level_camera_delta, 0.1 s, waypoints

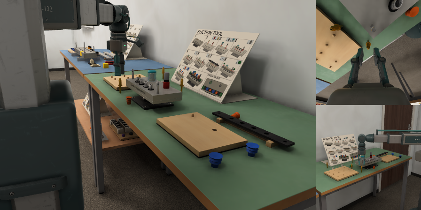R -158 213 1075, 0 100 0, -24 0 -97, 28. Base. Camera 1109, 1 32 95, 100 -2 0

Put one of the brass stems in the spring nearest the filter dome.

R501514501500501500500 B501500500
